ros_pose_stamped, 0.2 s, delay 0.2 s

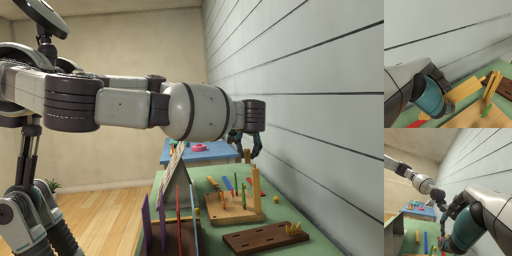R 732 -172 1113, -13 72 -68, 32 68 66, 55, tips 22 20 153, 29 96 154, 6 96 154. L 829 50 978, -13 -40 -91, -97 25 3, 18, tips 21 -38 154, 29 -77 155, 6 -77 155. Base. Camera 555 -1224 1252, 4 99 -11, 100 -5 -9
right_pose: {position: {x: 0.7323, y: -0.1720, z: 1.1127}, orientation: {x: -0.123, y: -0.907, z: -0.383, w: 0.122}}
right_gripper: {position: 0.0553}
right_thumb: {thumb_x: 0.0215, thumb_y: 0.0203, thumb_z: 0.1529}
right_index: {index_x: 0.0293, index_y: 0.0961, index_z: 0.1545}
right_middle: {middle_x: 0.0058, middle_y: 0.0958, middle_z: 0.1544}
left_pose: {position: {x: 0.8295, y: 0.0503, z: 0.9779}, orientation: {x: 0.601, y: -0.769, z: 0.122, w: 0.180}}
left_gripper: {position: 0.0185}
left_thumb: {thumb_x: 0.0209, thumb_y: -0.0382, thumb_z: 0.1537}
left_index: {index_x: 0.0291, index_y: -0.0771, index_z: 0.1545}
left_middle: {middle_x: 0.0055, middle_y: -0.0770, middle_z: 0.1547}
base: {forward: 0.0000, left: 0.0000, turn_left: 0.000}

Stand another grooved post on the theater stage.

right_pose: {position: {x: 0.7283, y: -0.1288, z: 1.1136}, orientation: {x: -0.123, y: -0.907, z: -0.384, w: 0.121}}
right_gripper: {position: 0.0554}
left_pose: {position: {x: 0.7851, y: 0.0473, z: 1.0099}, orientation: {x: 0.533, y: -0.780, z: 0.181, w: 0.273}}
left_gripper: {position: 0.0039}
left_thumb: {thumb_x: 0.0214, thumb_y: -0.0573, thumb_z: 0.1485}
left_index: {index_x: 0.0290, index_y: -0.0654, index_z: 0.1509}
left_middle: {middle_x: 0.0056, middle_y: -0.0695, middle_z: 0.1519}
base: {forward: 0.0000, left: -0.0001, turn_left: 0.000}
